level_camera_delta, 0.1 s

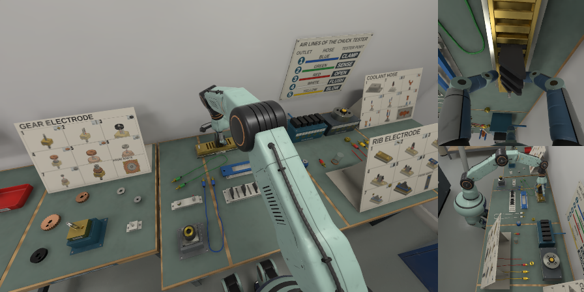R 36 586 621, 27 96 7, 16 -12 98, 100, tips 0 -33 146, 24 14 146, -98 57 127. Base. Camera 650, 0 72 69, 100 0 0

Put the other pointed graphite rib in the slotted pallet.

R500500500500500500502t500501500i504502500 B500500500
